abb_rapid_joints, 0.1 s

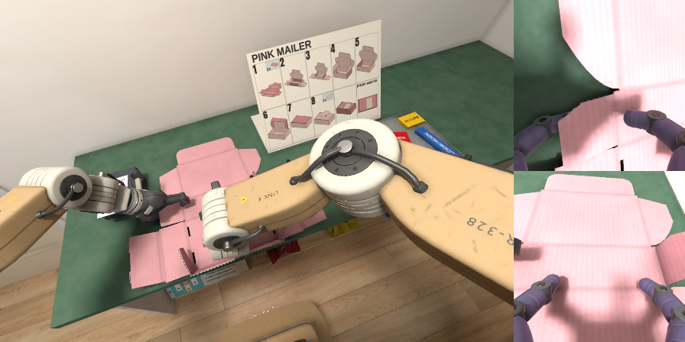R joints 75 -13 -119 67 -55 -48 -99, 490 -18 38, 69 -1 -73, -2 -100 0, 90, tips 0 -53 146, 0 54 147. L joints 70 10 -90 40 -53 2 -152, 534 128 17, 19 -33 -92, -1 -94 34, 49, tips 0 33 131, 0 -32 132. Torso joints 554. Base. Camera 179 -48 610, 55 -12 -83, -31 -95 -7
T_ROB_R: MoveAbsJ [75.2,-12.7,-119.2,67.4,-54.6,-47.7,-99.1], vmax, fine, tool0;
T_ROB_R: g_MoveTo 90.5;
T_ROB_R: Set_thumb [0.0,-53.2,146.0];
T_ROB_R: Set_index [0.0,53.9,146.6];
T_ROB_L: MoveAbsJ [70.3,9.7,-89.6,39.8,-53.4,2.0,-151.8], vmax, fine, tool0;
T_ROB_L: g_MoveTo 49.0;
T_ROB_L: Set_thumb [0.0,33.1,131.3];
T_ROB_L: Set_index [0.0,-32.5,131.7];
Set_torso [554.1];
Set_base [0.0,0.0,0.0];

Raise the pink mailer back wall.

T_ROB_R: MoveAbsJ [75.0,-12.2,-119.8,67.6,-52.6,-47.9,-100.2], vmax, fine, tool0;
T_ROB_R: g_MoveTo 92.5;
T_ROB_R: Set_thumb [0.0,-54.1,146.0];
T_ROB_R: Set_index [0.0,54.3,146.6];
T_ROB_L: MoveAbsJ [70.3,9.9,-89.5,40.1,-53.5,1.8,-151.7], vmax, fine, tool0;
T_ROB_L: g_MoveTo 48.9;
T_ROB_L: Set_thumb [0.0,33.5,131.5];
T_ROB_L: Set_index [0.0,-32.3,131.6];
